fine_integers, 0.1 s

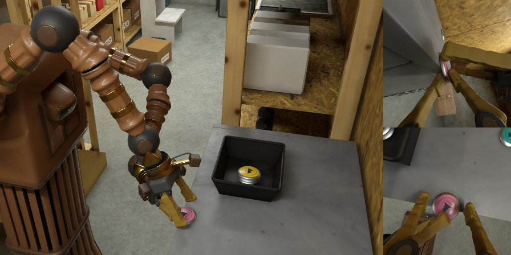R 544 -181 925, 46 -1 -89, -2 -100 0, 76. L 515 -179 904, 67 -74 -1, 0 0 100, 5. Camera 730 -920 1665, -19 81 -55, 97 23 1
54390,-18111,92507,30479,-326,7356,7561,51525,-17882,90384,14973,5786,5727,474

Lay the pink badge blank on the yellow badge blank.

54422,-18121,92530,30477,-326,7353,7561,51538,-17920,90732,14970,5792,5727,0
